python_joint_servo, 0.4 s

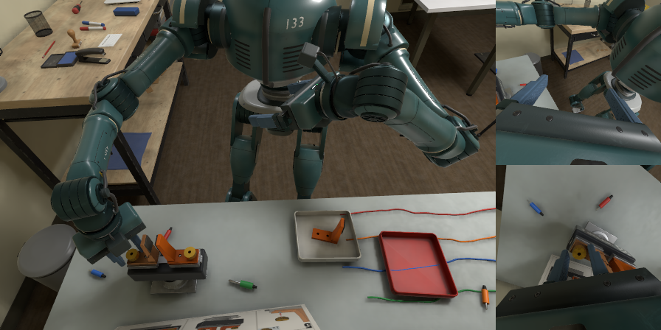R joints 78 20 -68 52 -110 97 152, 615 -193 937, 0 0 -100, -83 55 0, 35. L joints 62 38 -35 111 -53 89 -39, 336 63 1156, -40 -77 -49, -89 45 3, 110. Torso joints 395. Base. Camera 780 153 1502, -61 -22 -76, -27 96 -7
right.servo_j([1.362, 0.352, -1.183, 0.908, -1.924, 1.690, 2.653])
right.gripper.move(0.035)
left.servo_j([1.080, 0.657, -0.617, 1.931, -0.922, 1.553, -0.687])
left.gripper.move(0.110)
torso.move(0.395)
base.move(0.000, 0.000, 0.000)

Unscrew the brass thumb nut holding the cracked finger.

right.servo_j([1.357, 0.353, -1.184, 0.908, -1.925, 1.684, 2.651])
right.gripper.move(0.000)
